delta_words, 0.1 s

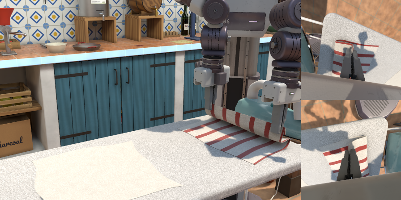R 185 348 988, -1 100 0, 81 1 58, 3. L 324 346 796, -6 99 -9, -81 -11 -58, 3. Camera 1269, 0 30 95, 100 0 0

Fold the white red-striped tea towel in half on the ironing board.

R left 24 down 25 near 17 tipright 1 open 2 L left 22 down 24 near 16 tipnear 2 tipleft 1 open 1
